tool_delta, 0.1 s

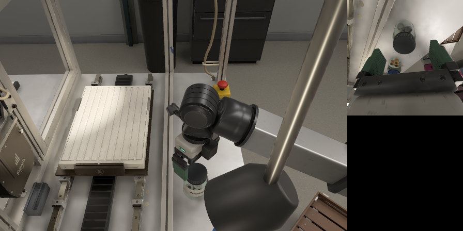R 46 566 401, 0 100 0, 71 0 71, 94. Camera 654, -1 71 70, 100 1 0

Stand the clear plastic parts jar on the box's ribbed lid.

R496501525500500500500
